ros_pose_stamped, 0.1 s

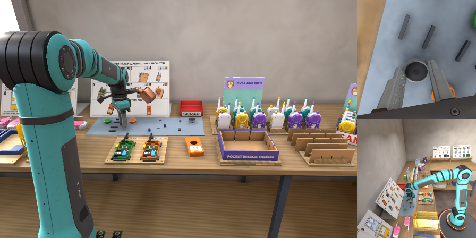R 391 508 27, 0 0 -100, -2 100 0, 33. Base. Camera 97 -479 523, 47 77 -43, 85 -53 -2
pose: {position: {x: 0.3913, y: 0.5080, z: 0.0267}, orientation: {x: -0.009, y: 1.000, z: -0.002, w: 0.001}}
gripper: {position: 0.0326}
base: {forward: 0.0000, left: 0.0000, turn_left: 0.000}

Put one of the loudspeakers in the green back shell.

pose: {position: {x: 0.3820, y: 0.4830, z: 0.0632}, orientation: {x: 0.004, y: 1.000, z: -0.002, w: 0.000}}
gripper: {position: 0.0244}
base: {forward: 0.0001, left: -0.0001, turn_left: 0.000}
